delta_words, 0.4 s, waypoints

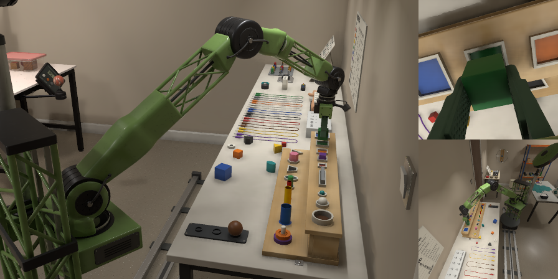R 459 672 1666, 0 100 0, -23 0 -97, 39. Base. Camera 826, 0 38 92, 100 0 0

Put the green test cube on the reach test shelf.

R down 7 near 1 tipaway 0 close 8 B500500500
